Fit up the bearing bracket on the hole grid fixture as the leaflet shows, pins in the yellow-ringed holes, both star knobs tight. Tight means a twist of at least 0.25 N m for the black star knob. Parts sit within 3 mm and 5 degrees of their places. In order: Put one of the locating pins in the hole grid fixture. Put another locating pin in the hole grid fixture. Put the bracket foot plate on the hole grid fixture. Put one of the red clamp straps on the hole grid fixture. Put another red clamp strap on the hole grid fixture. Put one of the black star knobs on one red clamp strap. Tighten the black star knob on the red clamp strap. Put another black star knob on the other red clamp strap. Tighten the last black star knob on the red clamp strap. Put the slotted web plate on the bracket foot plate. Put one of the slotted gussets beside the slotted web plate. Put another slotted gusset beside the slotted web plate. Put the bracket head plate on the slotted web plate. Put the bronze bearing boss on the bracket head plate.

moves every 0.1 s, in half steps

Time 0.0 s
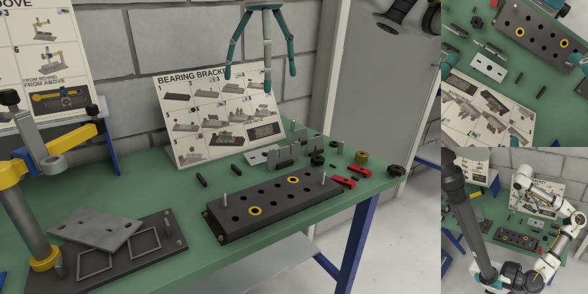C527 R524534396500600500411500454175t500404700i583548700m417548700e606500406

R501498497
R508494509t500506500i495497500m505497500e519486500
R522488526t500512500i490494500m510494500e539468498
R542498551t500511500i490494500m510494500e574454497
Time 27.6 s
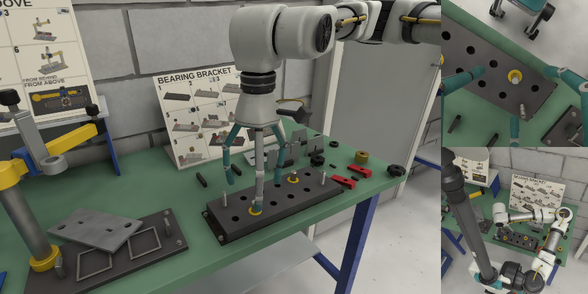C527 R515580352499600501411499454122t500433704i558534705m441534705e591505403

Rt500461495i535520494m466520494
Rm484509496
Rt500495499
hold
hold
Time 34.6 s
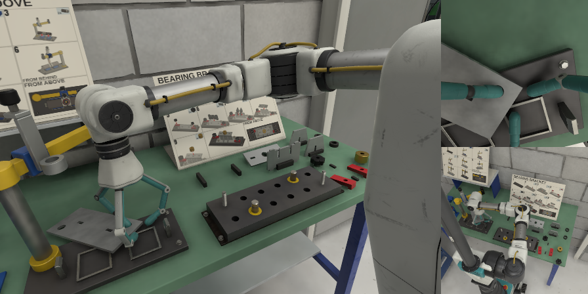C527 R450605344504600491592493462036t500476667i521512668m478513668e534528381

Rt500497502
Rt500497502
Rt500497502
Rt500501501i497498500m502498500
Rt500505500i495497500m504497500
Rt500505500m504497500
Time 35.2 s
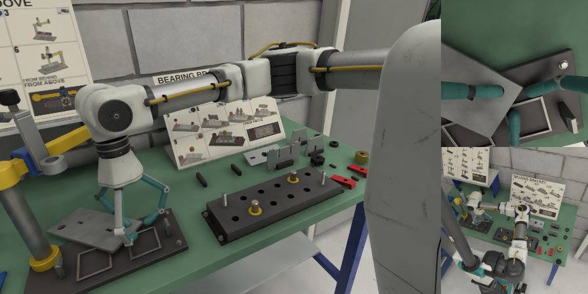C527 R450605344504600491592493461031t500478668i518511668m480511668e534528381

Rt500505500i495497500m505498500
Rt500499500i495497500m505498500
Ri495497500m504498500
Rt500499499i495497500m504497500
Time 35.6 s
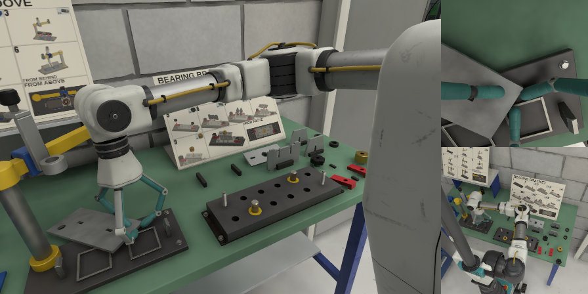C527 R450605344504600491592493462022t500479668i512507668m486508668e534528381

Ri495497500m504497500
R501500497i500500499m504497500
Ri501500499m504497500
R501502497m505497500
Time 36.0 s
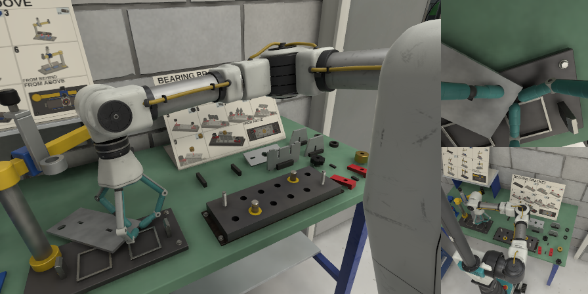C527 R450605344504600491592493462017t500478668i510506668m490506668e534528381

hold
Rm505497500
hold
Rm504496500
Rt500504498i497498498m503497498
Rt500511494i488493493m511492492
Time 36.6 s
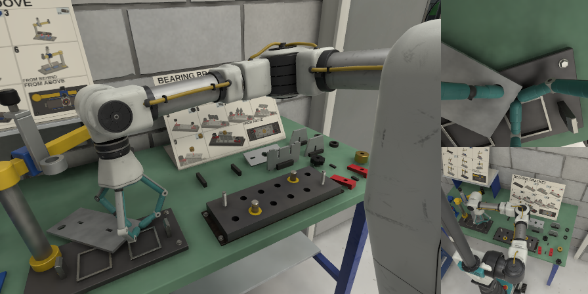C527 R450605344504600491592493462013t500479667i509505666m495505667e534528381

Rt500519489i481489487m518488485
Rt500520487i482488486m519486484
R499498498t500520489i482488487m519486485
hold
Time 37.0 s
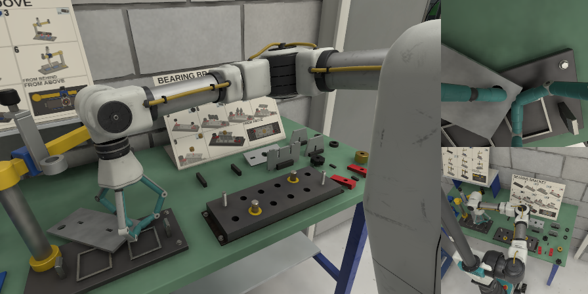C527 R450605344504600491592493461009t500483663i506506666m497506666e534528381

Rt500516493i482487486
hold
R499498498
hold
R499496498
R498492497501498497500
R496488498m519485484
R496484498501500494500
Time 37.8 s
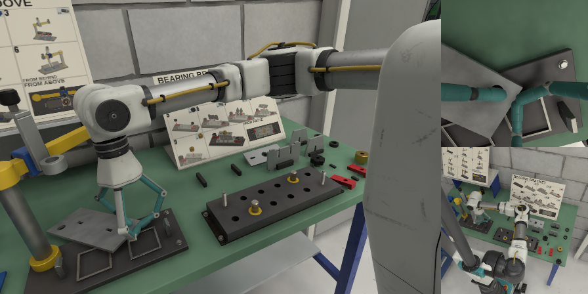C527 R450604344505600491592492462008t500482664i506505666m497505666e533528381

R496482498
R496480498501500494500t500517491
R496480498
R496484498502498496500
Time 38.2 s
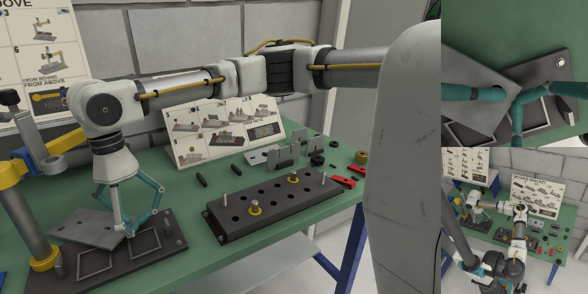C527 R450602344508599492592490461008t500482664i506505666m497505666e532526379

hold
R499492498
hold
hold
Rt500517491
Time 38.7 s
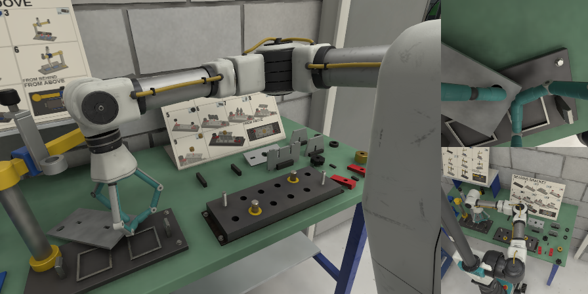C527 R450601344508599493592489462008t500482665i506505666m497505666e531525379

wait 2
R500494500500498500500
R503494505
R506494510500494500500
R512494516500492500500
R519494519500490500500t500517492m519486483
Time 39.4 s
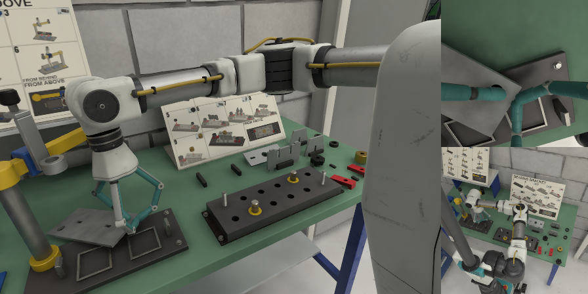C527 R450601346509599493592489464008t500482665i506505666m498505666e531525380

R525494524500488500500
R530496528500488500500
R533496533500486500500
R535496537500486500500
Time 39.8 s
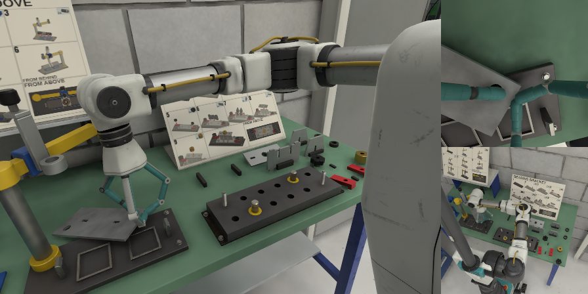C527 R454601350509599493595489470008t500481666i506504666m498504666e535525383

R538496540500484500500
R540496541500484500500
R540496541500484500500
R540496541502486499500e538492526
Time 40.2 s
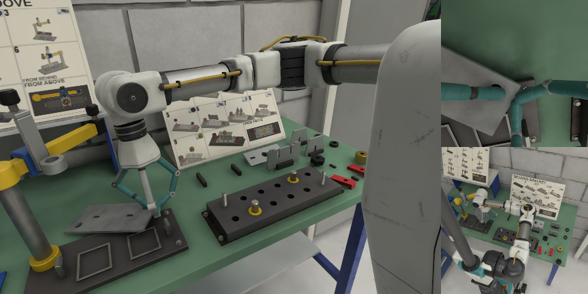C527 R460601356509599494597489478008t500481666i507504666m498504666e541525387

R540494541502486499500e537492524
R540494541502488499500e538492523
R539494542500488500500e540496522
R539496542500488500500e540496522
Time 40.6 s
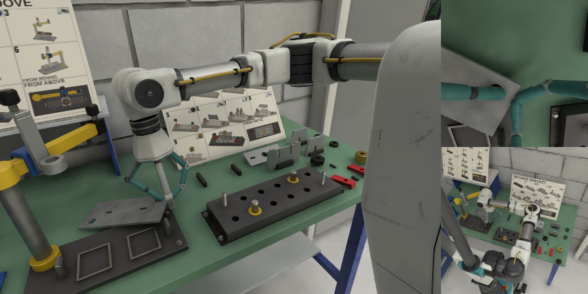C527 R466601363510599495598489485008t500481666i507504666m498504666e548524391

R538496540500488500500
R538496540500488500500
R538496540502488499500
R538496540502490499500
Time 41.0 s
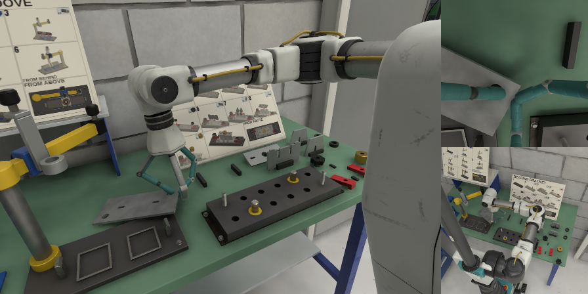C527 R471601368510599495599489490008t500481666i507504666m498504666e554524394

R538496540502490499500m519486482
R539496542500490500500
R539496542500490500500
R539496542500490500500
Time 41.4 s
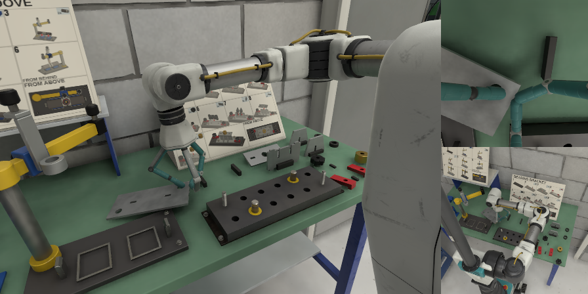C527 R478601376510599496599489497008t500481666i507504666m498504666e560524396

R538496540500492500500
R539496539500492500500
R539494539502492499500
R539494539502492499500e538492511
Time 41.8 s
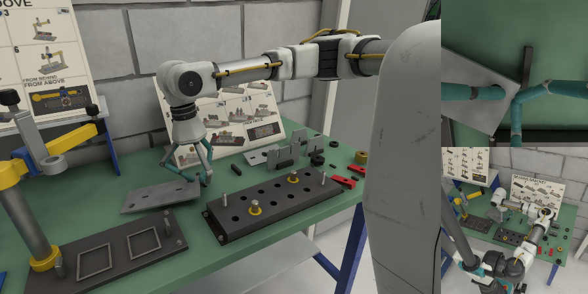C527 R483601381510599496599490501008t500481666i507504666m498504666e567524399

R538494540502492499500e538492511
R535496539500494500500e537492510
R536496538500494500500
R535496537500494500500
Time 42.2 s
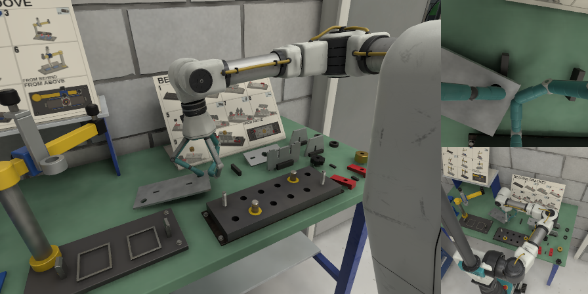C527 R489601389511599497599489506008t500481666i507503666m498504666e573523400

R532494534
R527494528502496499500
R520496520502496499500
R512500511501498502500
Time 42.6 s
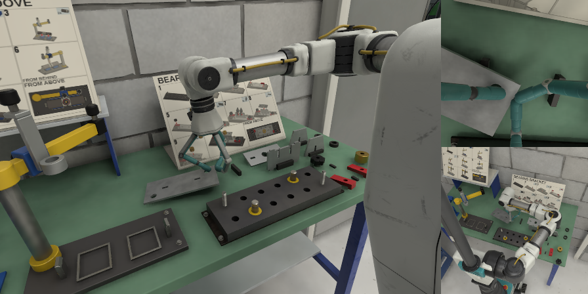C527 R494601394511599498599489508008t500481666i507503666m498504666e577522401

R508504505502498503500
R506508501
R504508500503500505500
R503506498
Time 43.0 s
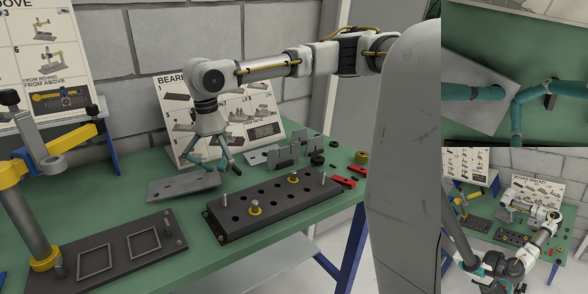C527 R495602395509600498599491509008t500481666i507504666m498504666e580523401

Rt500517492m519486481
hold
Rm518487485
hold
hold
R499496498
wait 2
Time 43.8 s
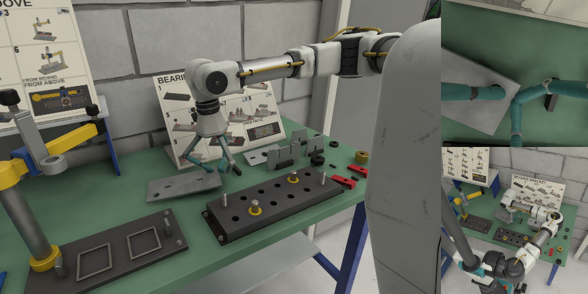C527 R495603395508600499599492509008t500480666i507503666m498503666e580524402

hold
R501498497t500511495i488493492m511492491
R501500497500500500500t500502499i498499499m502498499
Rt500499500i501500500m499500500
Rt500498500i501501500m499501500
Rt500497500i501501500m498501500
Rt500497500i502502500m498502499
Rt500491501i509506500m491505500
Rt500488506i512507501m485508501
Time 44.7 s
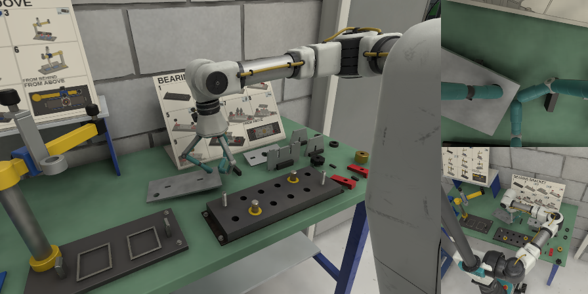C527 R495603395508600499599492509015t500477666i509505666m495505666e581524402

Rt500491505m486506501
Rt500495503i505503501
hold
Rm499500500
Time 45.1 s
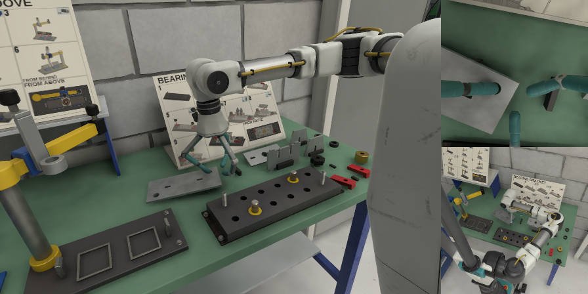C527 R495603395507600499599493509039t500470669i521512667m479512667e581524402

hold
R496496498
R496490498t500496502
R496480498
R496470498
R498456497
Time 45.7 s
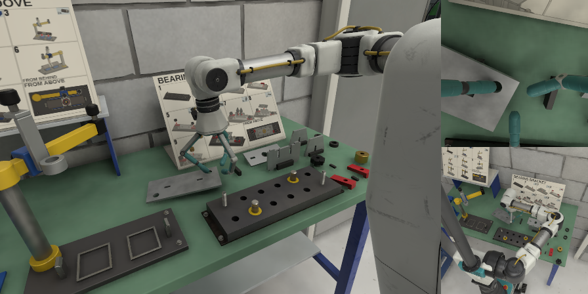C527 R495601395508600499599492509042t500466671i521512667m479512667e580523402

R497446495502510499500t500503497
R492444491504536500500t500505497
R487446487509564499500t500506498
R478454481512584500500t500505499e479474497
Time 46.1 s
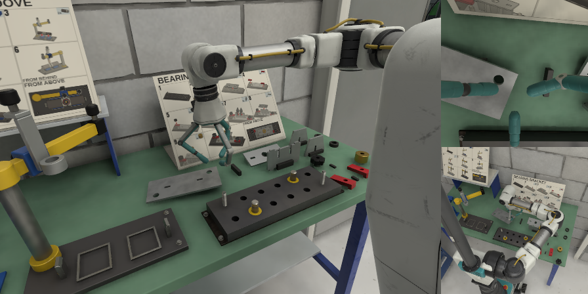C527 R494594394508600499600492500039t500470668i521512667m479512667e580519402

R471464473512594500500t500504500e471476495
R467470467513596501500
R464476466513598501500
R463480464513598501500
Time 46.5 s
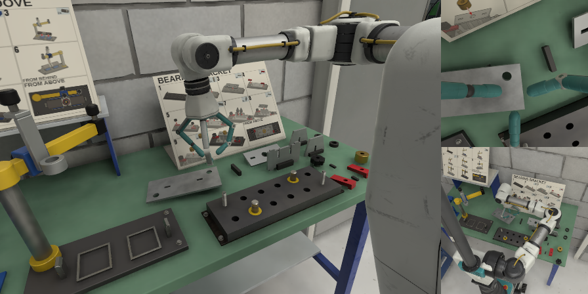C527 R490588390508600502585494448036t500475668i521512667m479512667e574516401

R461482465513598501500
R460486464514598503500
R460492464514596503500e456490488
R463502464512590504500
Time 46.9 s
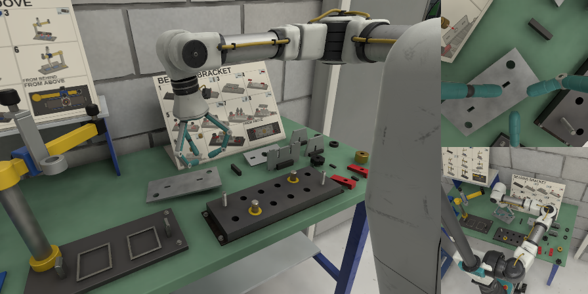C527 R484586385509600505549500413036t500475668i521512667m479512667e567514399

R469508470510578505500
R477508479507552503500
hold
hold
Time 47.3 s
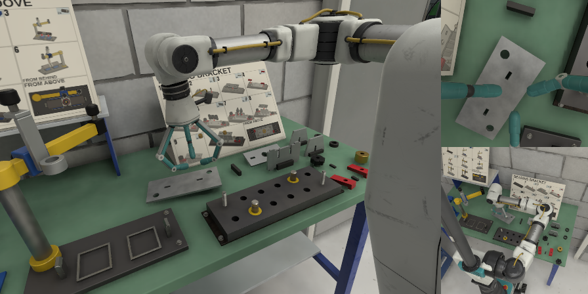C527 R480587382509599506518505402036t500475668i521512667m479512667e563514398

hold
R501498497
hold
Rt500499502i501501502m498501502
Rt500486515i511507515m488507515
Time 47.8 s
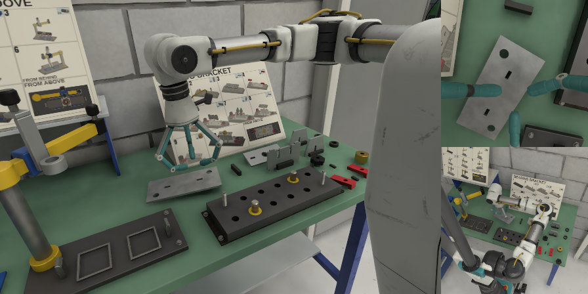C527 R480588382509599506516505401039t500474670i522513669m478513669e563514398

Rt500461528i533519529m467519529
Rt500446526i549528527m451528527
Rt500451513i540523514m460523514
Ri521512503m479512503
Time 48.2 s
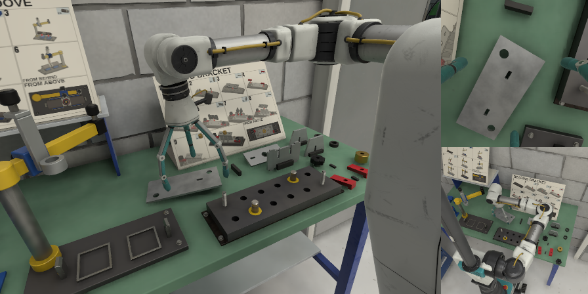C527 R480588382509599506516505401163t500410700i575544700m425544700e563514398

Rt500488499i511506499m489506499
hold
Rt500498500
R499498498
R498498501 B499500500
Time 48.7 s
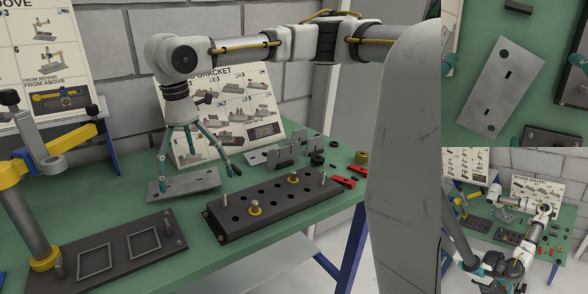C527 R480588382509599506516505401175t500403699i583548699m417548699e563514398

R495498503 B497500500
R494498506 B495500500
R492498510 B493500500
R489498516 B491500500
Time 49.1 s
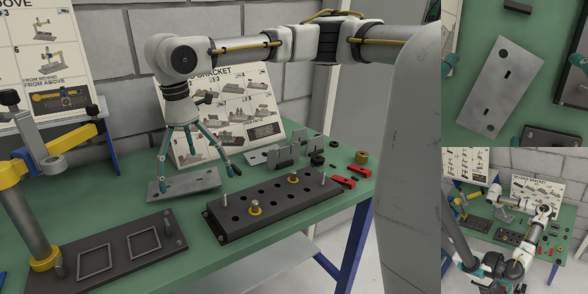C527 R480588382509599506516505401175t500403700i583548699m417548699e563514396

R487498520 B490499500
R485498521 B489499500
R483498525 B487499500
R481498529 B486500500
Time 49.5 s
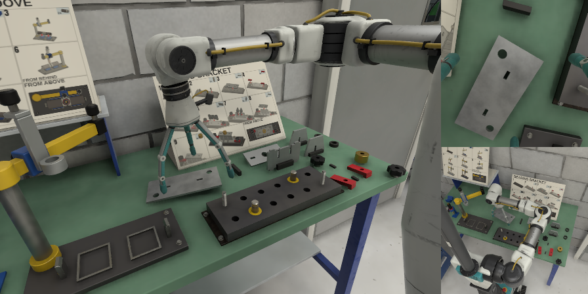C527 R480588382509599506516504401175t500403700i583548699m417548699e564515392

R479498530 B485500500
R478498536 B484500500
R478498536 B483499500
R479496537 B483499500
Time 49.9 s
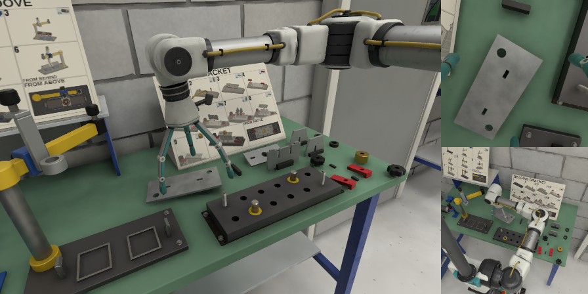C527 R480588381509599506516504401175t500403700i583548699m417548699e565515385

R477498538 B483499500
R477498538 B483500500
R475498539e477496491 B483500500
R477498538 B483500500
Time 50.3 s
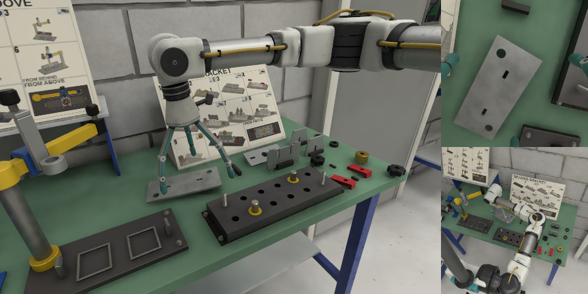C527 R480588381509599506516504401175t500403700i583548699m417548699e566515378

R476498537 B484499500
R479498535 B485499500
R479498535 B486499500
R482498531 B486500500
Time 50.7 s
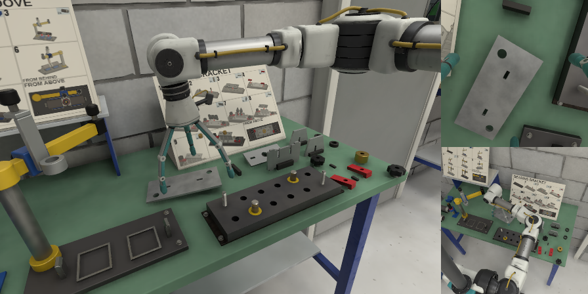C527 R480588381509599506516504401175t500403700i583548699m417548699e566515371

R481498526 B487500500
R484498522 B489500500
R485498521 B491500500
R489498519 B493500500
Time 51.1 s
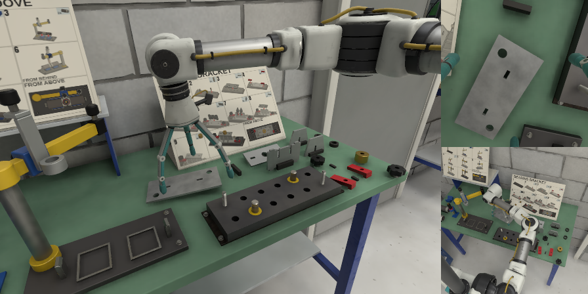C527 R480588382509599506516504401175t500403700i583548699m417548699e565515365

R490498514 B494500500
R494496509 B496500500
R496498505
hold
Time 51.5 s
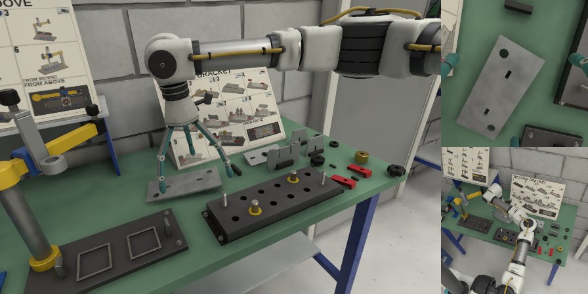C527 R480588382509599506516505401175t500403700i583548699m417548699e564515363

hold
hold
hold
R492504495t500506500i495497500m506497500
R487510494t500511500i490494500m510494500
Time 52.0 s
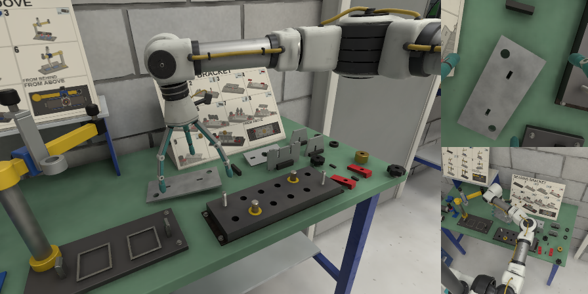C527 R479588382509599506516505401175t500404700i583548699m417548699e564515362

R483516492499500503500t500511500i489494500m511494500
R481518493t500511500i490495500m509495500
R484520494499498503500t500504500i496498500m505497500
R488522496499498503500t500504500i497498500
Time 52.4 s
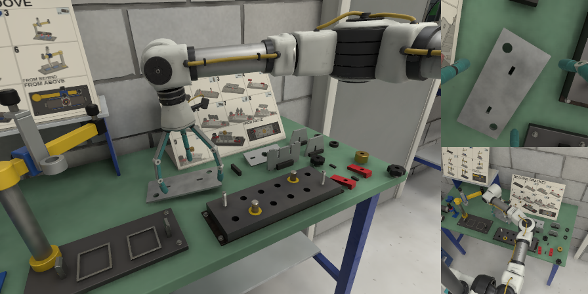C527 R477591382508600506516504401146t500420700i568540699m432539699e562517361

R492524495t500503500i495497501m505497501
R497526495t500511501i486492502m514492502
R500526496t500501500i499499500m502499500
R500526496i505503499m495503499
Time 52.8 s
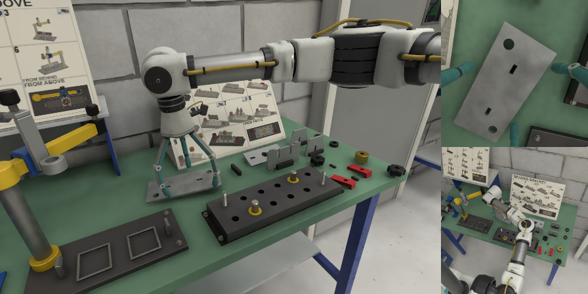C527 R476595382507600505517504402127t500427700i559534701m441534701e561519361

R501526497
R499524498
R499516498
R499508498
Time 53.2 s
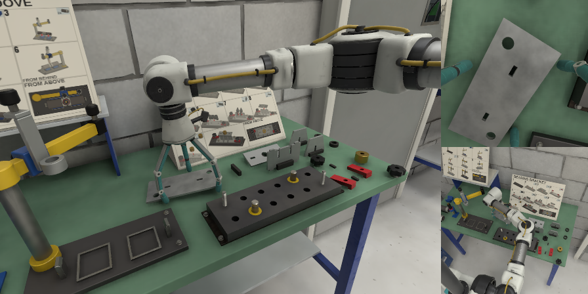C527 R476599382507600505517504402141t500423700i567539700m434538700e561521361

hold
hold
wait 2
R502500496m499500500
hold
